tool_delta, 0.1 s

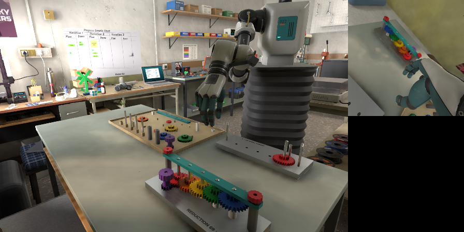R 121 206 626, 3 100 2, -57 3 -82, 54, tips 15 12 124, 24 81 125, 6 81 125, -10 40 66, -21 39 59. Base. Camera 1160, -1 30 95, 100 3 0

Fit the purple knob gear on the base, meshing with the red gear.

R457511498499500506501t500500500i500500500m500501500r500500500l500500500
